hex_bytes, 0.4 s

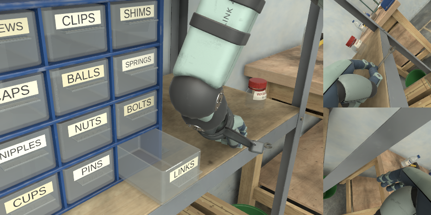R 426 117 734, 0 100 0, -1 0 100, 81, tips 13 -10 103, 18 89 104, 3 90 105, -11 90 102. L 141 343 558, 11 97 21, -47 24 -85, 0, tips 28 -65 79, 24 -92 102, 4 -34 53, -8 -32 49. Camera 339, 0 40 91, 100 -1 0

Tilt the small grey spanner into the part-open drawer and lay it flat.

7FF80080080080080000080080080080080080080080080080080080082D8057FB800800800FFF800800800800800800800800800800800800
